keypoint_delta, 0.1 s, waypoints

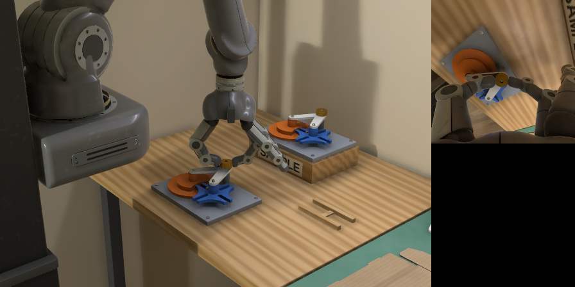R 22 613 1270, -3 100 -3, 100 3 5, 22, tips 0 -26 157, 30 118 162, 0 19 160, -30 120 161. Base. Camera 674, 0 41 91, 100 1 0

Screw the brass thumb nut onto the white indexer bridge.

R501500500514501505483500495t500503499i500500500m500496498r500500500 B500500500
